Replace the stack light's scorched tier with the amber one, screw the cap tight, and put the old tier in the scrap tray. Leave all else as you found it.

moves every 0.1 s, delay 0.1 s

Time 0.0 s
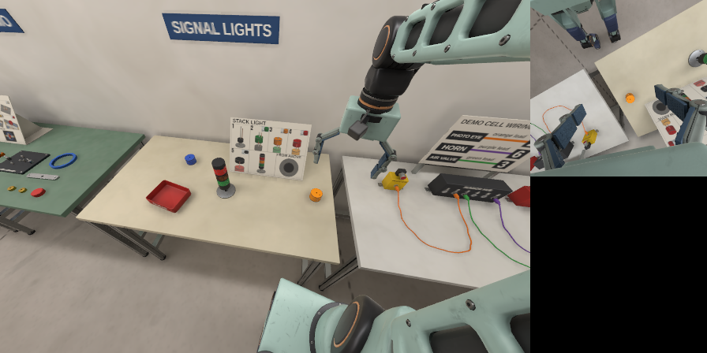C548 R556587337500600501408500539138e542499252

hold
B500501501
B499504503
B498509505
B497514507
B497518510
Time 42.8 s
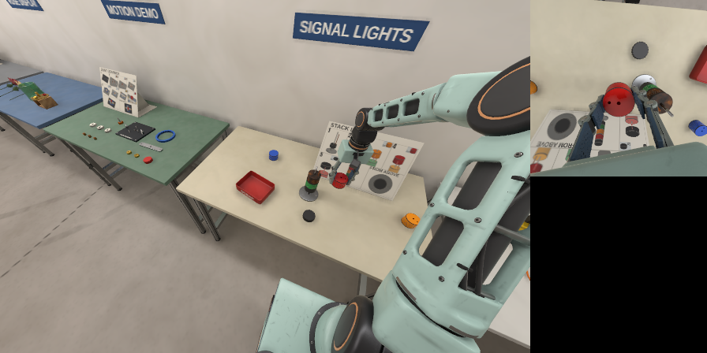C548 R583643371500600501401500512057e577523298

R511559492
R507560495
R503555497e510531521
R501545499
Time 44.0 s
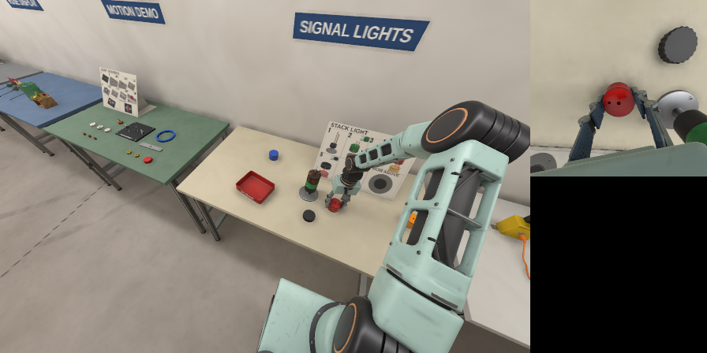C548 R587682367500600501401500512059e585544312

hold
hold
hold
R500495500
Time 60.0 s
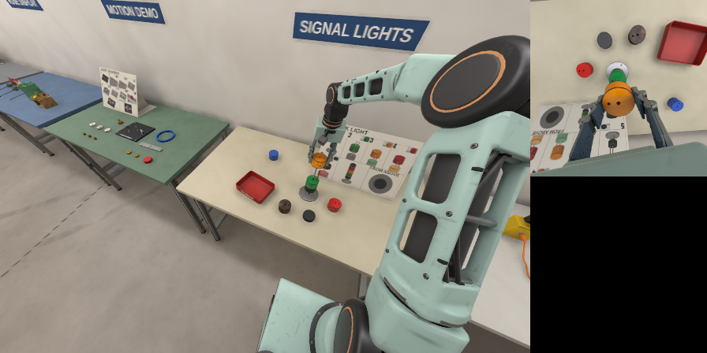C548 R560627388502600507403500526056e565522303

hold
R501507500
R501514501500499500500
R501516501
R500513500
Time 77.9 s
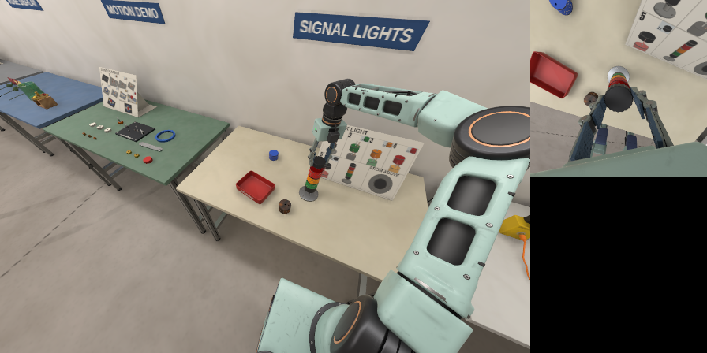C548 R560628388501600500598499517055e592544308

hold
hold
R500506500
R500512500
R500514500500500501500
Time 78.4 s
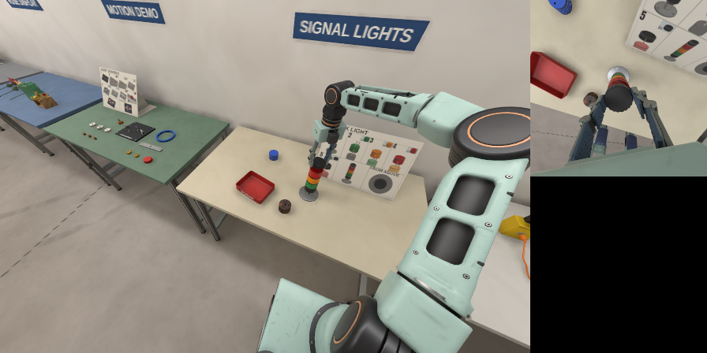C548 R560630388501600500598499517055e592545308

R500511500
R501506500
hold
hold
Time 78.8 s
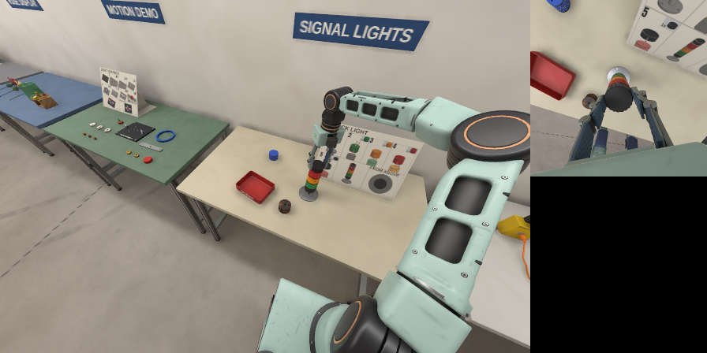C548 R560633388500600500598500517055e593547309

R500502500500524500500e498497500
R500502500500548500500
R500502500500558500500
R500502500500559500500e489488499
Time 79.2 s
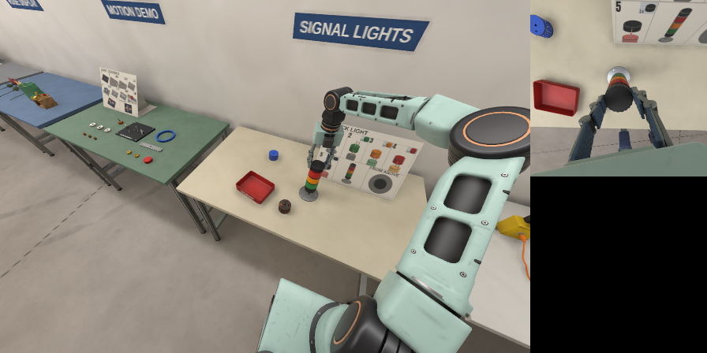C548 R560633388500600501596500473055e591545309

R500502500500558500500
R500502500500558500500
R499502500500558500500
R499502500500558500500e488490500
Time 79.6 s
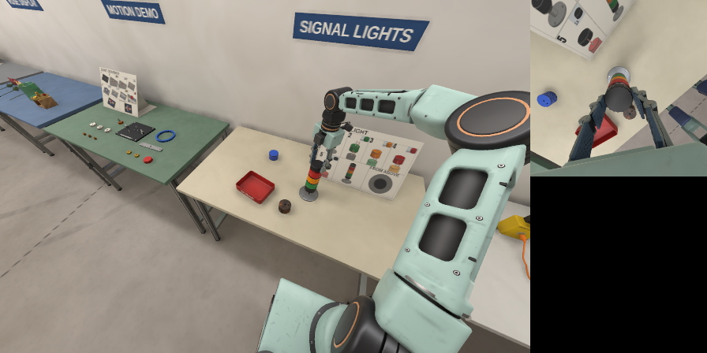C548 R560633388500600501542501409055e586539308

R499502500500559500500
R499502500500558500500
R499502500500558500500
R499503500500558500500
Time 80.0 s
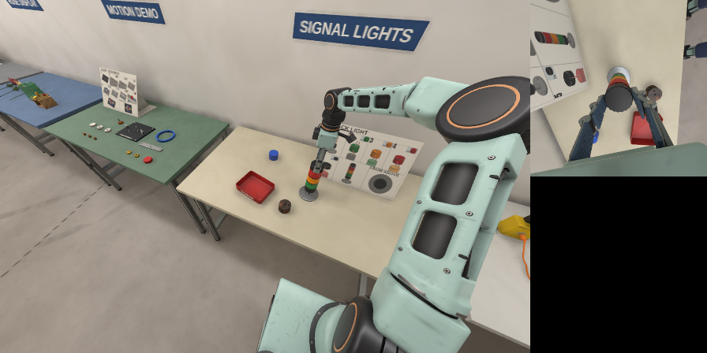C548 R560633388500600501458501409055e580534308

R499503500500558500500
R499503500500558500500e487494501
R500503501500559500500
R500503501500558500500
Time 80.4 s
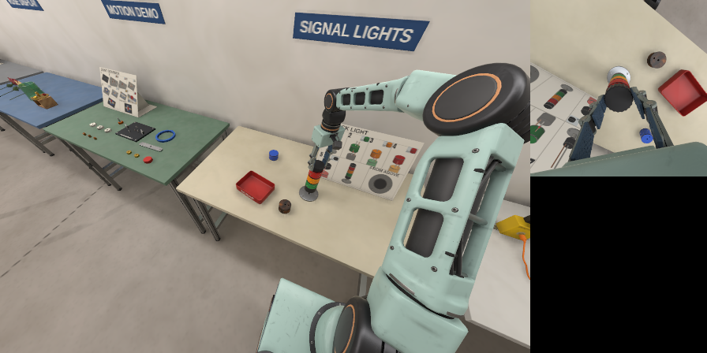C548 R560633388500600501407501463055e574530308

R500503501500557500500
R500503501500558500500
R500503501500559500500
R500503501500559500500
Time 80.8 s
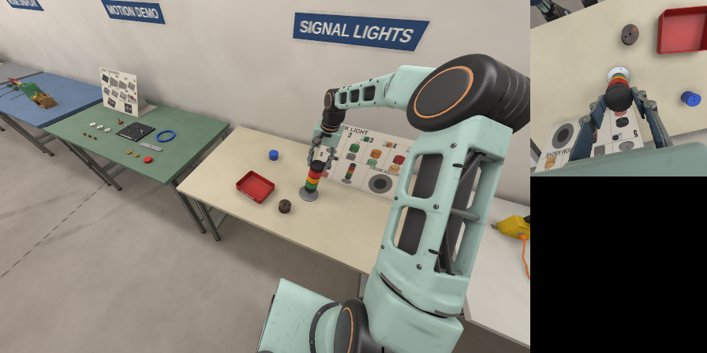C548 R560633388500600501417500556055e566527309

R500503500500558500500e487497501
R500503500500558500500
R500503500500559500500
R500503500500558500500
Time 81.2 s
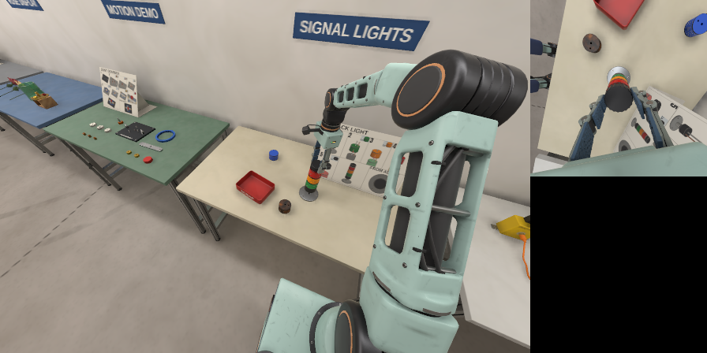C548 R560633388500600500489500599055e560526309

R501503500500558500500
R500503500500558499500
R500503500500558499500e486499502
R500503500500558500500
